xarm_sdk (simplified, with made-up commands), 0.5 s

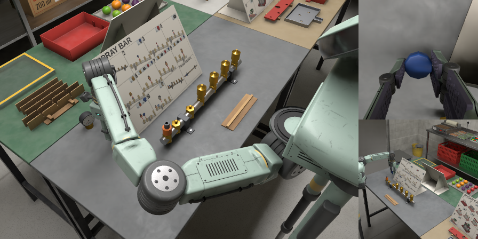R 732 157 67, 1 0 -100, 21 -98 0, 37. Base. Camera 191 548 830, 38 -55 -75, -82 -58 0
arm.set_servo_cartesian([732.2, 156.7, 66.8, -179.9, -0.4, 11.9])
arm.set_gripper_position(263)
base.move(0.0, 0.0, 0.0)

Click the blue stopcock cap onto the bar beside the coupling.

arm.set_servo_cartesian([665.0, 111.6, 130.1, -180.1, -0.1, 32.4])
arm.set_gripper_position(204)
base.move(0.1, -0.2, 0.0)
